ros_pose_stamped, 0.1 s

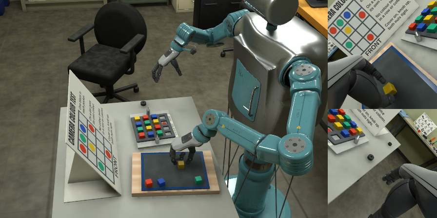R 353 -323 78, -11 0 -99, 99 0 -11, 96, tips 15 -12 123, 21 106 124, 4 106 125. L 470 197 54, -1 0 -100, -97 23 1, 17, tips 15 -24 125, 15 -69 126, 7 -44 74. Base. Camera 837 1112 1024, -25 -76 -60, -95 30 2
right_pose: {position: {x: 0.3529, y: -0.3226, z: 0.0778}, orientation: {x: -0.706, y: -0.706, z: 0.038, w: 0.039}}
right_gripper: {position: 0.0960}
right_thumb: {thumb_x: 0.0150, thumb_y: -0.0120, thumb_z: 0.1231}
right_index: {index_x: 0.0212, index_y: 0.1057, index_z: 0.1242}
right_middle: {middle_x: 0.0040, middle_y: 0.1063, middle_z: 0.1253}
left_pose: {position: {x: 0.4698, y: 0.1968, z: 0.0538}, orientation: {x: 0.622, y: -0.783, z: -0.002, w: 0.003}}
left_gripper: {position: 0.0171}
left_thumb: {thumb_x: 0.0151, thumb_y: -0.0243, thumb_z: 0.1248}
left_index: {index_x: 0.0151, index_y: -0.0690, index_z: 0.1256}
left_middle: {middle_x: 0.0067, middle_y: -0.0438, middle_z: 0.0737}
base: {forward: 0.0000, left: 0.0000, turn_left: 0.000}

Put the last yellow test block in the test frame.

right_pose: {position: {x: 0.3527, y: -0.3225, z: 0.0774}, orientation: {x: -0.706, y: -0.706, z: 0.038, w: 0.039}}
left_pose: {position: {x: 0.4695, y: 0.1959, z: 0.0495}, orientation: {x: 0.622, y: -0.783, z: -0.001, w: 0.002}}
left_gripper: {position: 0.0169}
left_thumb: {thumb_x: 0.0153, thumb_y: -0.0243, thumb_z: 0.1248}
left_index: {index_x: 0.0149, index_y: -0.0687, index_z: 0.1256}
left_middle: {middle_x: 0.0067, middle_y: -0.0439, middle_z: 0.0739}
base: {forward: 0.0000, left: 0.0002, turn_left: 0.000}
